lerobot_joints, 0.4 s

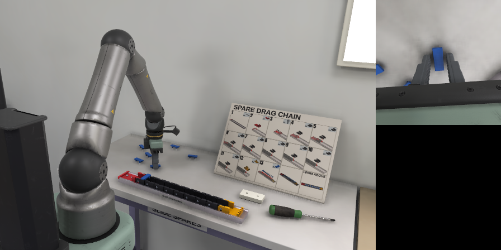R joints -19 37 -8 108 8 35 55, 521 111 17, 0 0 -100, -75 -67 0, 26. Torso joints 531. Base. Camera -469 -567 603, 83 45 -32, 48 -88 2
{"j1.pos": -19.1, "j2.pos": 36.8, "j3.pos": -7.6, "j4.pos": 108.4, "j5.pos": 7.9, "j6.pos": 35.4, "j7.pos": 54.8, "grip.pos": 24, "t1.pos": 530.8, "forward.pos": 0.0, "left.pos": 0.0, "turn_left.pos": 0.0}

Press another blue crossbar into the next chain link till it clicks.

{"j1.pos": -19.0, "j2.pos": 36.9, "j3.pos": -7.6, "j4.pos": 108.6, "j5.pos": 7.9, "j6.pos": 35.2, "j7.pos": 54.7, "grip.pos": 0, "t1.pos": 530.8, "forward.pos": 0.0, "left.pos": 0.2, "turn_left.pos": 0.0}
